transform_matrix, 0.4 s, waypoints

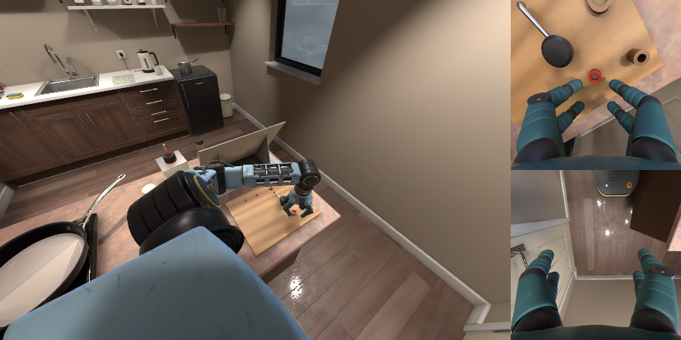R 485 -240 1285, 0 0 -100, 0 100 0, 112, tips 19 -66 131, 19 66 131, -19 66 131, -19 -66 131. L 436 299 971, 0 0 -100, 77 -64 0, 35, tips 19 26 131, 19 -26 131, -19 -25 131, -19 25 131. Base. Head 58 45. Camera 97 69 1581, 37 60 -71, 85 -53 0
right matrix: -1.000 0.002 -0.002 0.485 0.002 1.000 0.001 -0.240 0.002 0.001 -1.000 1.285; gripper: 0.112; thumb: 0.019 -0.066 0.131; index: 0.019 0.066 0.131; middle: -0.019 0.066 0.131; ring: -0.019 -0.066 0.131
left matrix: 0.637 0.771 -0.005 0.436 0.771 -0.637 -0.003 0.299 -0.006 -0.002 -1.000 0.971; gripper: 0.035; thumb: 0.019 0.026 0.131; index: 0.019 -0.026 0.131; middle: -0.019 -0.025 0.131; ring: -0.019 0.025 0.131
base: 0.000 0.000 0.000
head: 1.011 0.784

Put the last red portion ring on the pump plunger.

right matrix: -1.000 0.002 -0.001 0.485 0.002 1.000 0.001 -0.240 0.001 0.001 -1.000 1.285
left matrix: 0.637 0.771 -0.001 0.434 0.771 -0.637 0.004 0.300 0.002 -0.003 -1.000 0.938; gripper: 0.034; thumb: 0.019 0.025 0.131; middle: -0.019 -0.024 0.131
head: 1.009 0.784
